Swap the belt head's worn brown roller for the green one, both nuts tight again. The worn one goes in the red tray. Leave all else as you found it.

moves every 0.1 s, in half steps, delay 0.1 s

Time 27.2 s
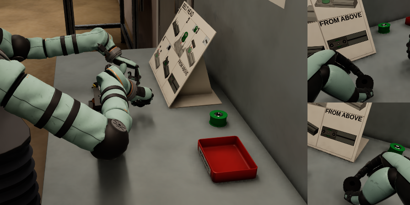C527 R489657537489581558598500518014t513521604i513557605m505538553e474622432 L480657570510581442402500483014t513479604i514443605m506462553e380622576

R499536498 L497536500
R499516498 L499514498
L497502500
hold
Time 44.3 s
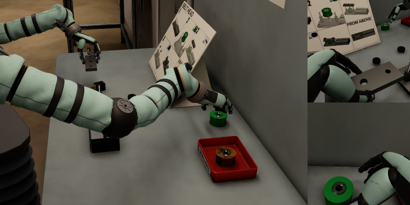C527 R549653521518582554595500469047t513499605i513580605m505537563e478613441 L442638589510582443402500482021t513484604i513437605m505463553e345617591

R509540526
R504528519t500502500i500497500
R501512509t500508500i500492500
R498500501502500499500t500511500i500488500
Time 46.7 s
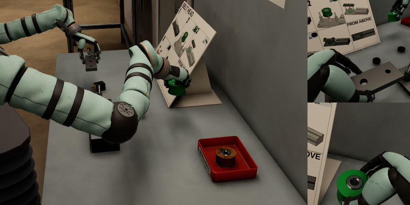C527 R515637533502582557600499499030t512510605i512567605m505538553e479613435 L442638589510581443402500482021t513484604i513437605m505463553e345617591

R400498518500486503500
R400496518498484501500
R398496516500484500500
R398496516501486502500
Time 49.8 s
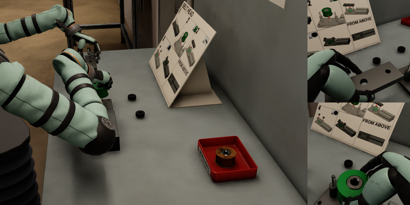C527 R455645545484582554596500529030t511510604i512567605m505538553e465629447 L442639589510581443402500482021t513484604i513437605m505463553e345617591

R500506497
R499506496
R499506496
R500508497
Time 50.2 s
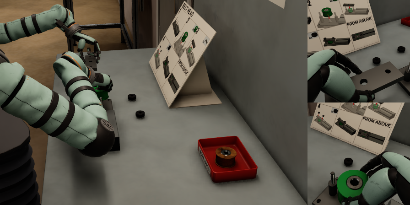C527 R455647545484582554596500529030t511510604i512567605m505538553e465629446 L442639589510581443402500482021t513484604i513437605m505463553e345617591

R499508496
R499508496
R499506496
R499506496
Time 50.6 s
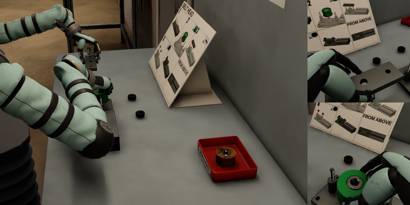C527 R455650544484582554596500529030t511510604i512567605m505538553e465630445 L442639589510581443402500482021t513484604i513437605m505463553e345617591

R499506496
R498506497e504498499
R498506497e503496500
R500506497
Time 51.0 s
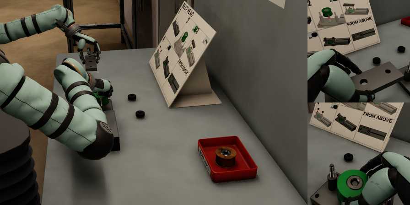C527 R455652544484582554596500529030t511510604i512567605m505538553e465630444 L442639589510581443402500482021t513484604i513437605m505463553e345617591

R500506497
R499508496
R499506496
R500506497
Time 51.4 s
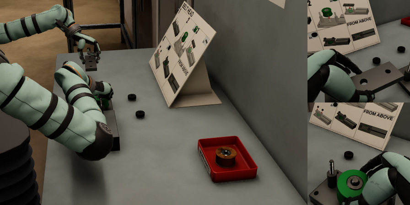C527 R455655544484582554596500529030t511510604i512567605m505538553e464630444 L442639589510581443402500482021t513484604i513437605m505463553e345617591

R499506498
R498506497t504525496
R499508496
R499506496
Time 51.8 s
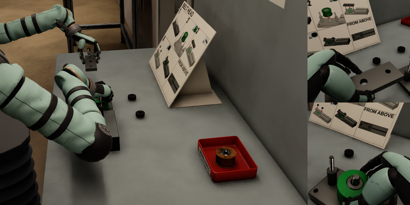C527 R455657544484582555596500529030t511510605i512567605m505538553e464631443 L442638589510581443402500482021t513484604i513437605m505463553e345617591

hold
hold
R500496497
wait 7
Rt501524495i503476494
R499498498t500512499i501488499
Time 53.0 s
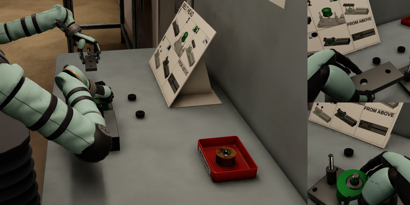C527 R455657544484582554596500529030t513509605i512567605m505538553e464631443 L442639589510581443402500482021t513484604i513437605m505463553e345617591

R499500498t500499500i500500501
Ri500501500
Rt500498500i500501500
Rt500498500i500502499
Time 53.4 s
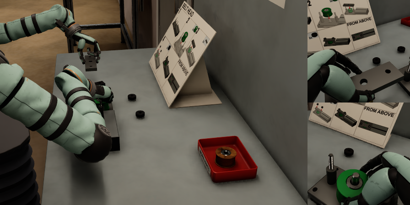C527 R455658544484582555596500529033t512508605i512569606m505538553e463631443 L442638589510581443402500482021t513484604i513437605m505463553e345617591

Rt500497500i500503500
R499496498t500492500i500509500m500500502
R498490497i500510500m500499507
R498472497501502502500
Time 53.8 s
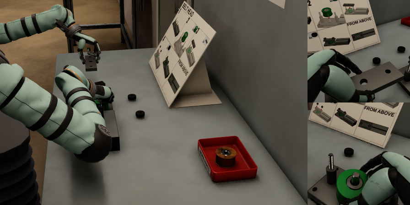C527 R455658544484582554596500528038t512504605i512572606m505538553e463631443 L442639589510581443402500482021t513484604i513437605m505463553e345617591

R502454496503504500500t500502500i500498500m500499509
R517432490503506500500t500509500i500490500m500500505e513484505
R538422480503506500500t500511500i500489500e525476497
R565444471503506500500t500504500i500501500e532472472
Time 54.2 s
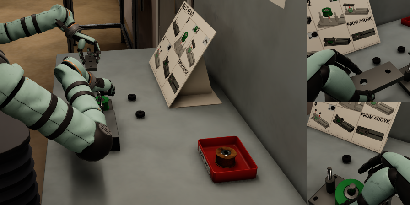C527 R457648544485582556597500526041t512502605i512575606m505536562e465630444 L442638589510581443402500482021t513484604i513437605m505463553e345617591

R589476459503506500500t501506500i501495500m500500499e535470450 L500496493
R598492454503506500500t500499500i500498500e535470438 L506496474
R598500454503506500500t500502500i500497500e528472440 L514496451
R587524460502506499500t500499500e514482448 L522494425
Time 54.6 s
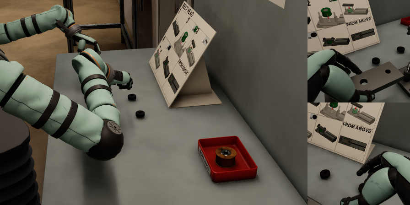C527 R475642536487580558598500522031t513509605i513569606m505537562e472624434 L442639587510581443402500482021t513484604i513437605m505463553e345617591

R570548467502506499500t501509499i501491499m500500499e501496457 L527496404
R541556478t500501500i500498500m500500501 L529496396
R513550491t500505499i500494499m500500501 L527496394
R499528496t500498500i500503500 L529496396
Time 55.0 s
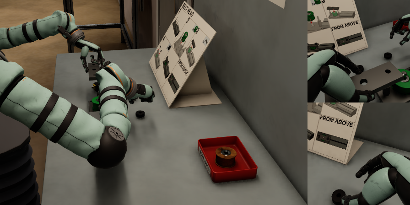C527 R490650530489580559598500518024t513513604i513564605m505536562e473622425 L448639568510582443402500482021t513484604i513437605m505463553e349621589

Rt500499500 L528498401499500498500e545526473
R497498500 L518510426
Ri500502500 L510518456
L503514480
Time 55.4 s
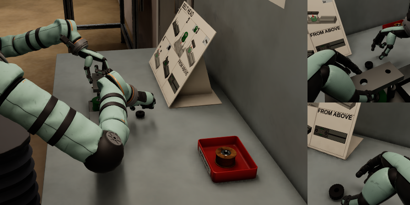C527 R490654529489580559598500518027t513512604i513566605m505536563e472624424 L454640548510582443402500482021t513484604i513437605m505463553e357626584

hold
hold
hold
hold
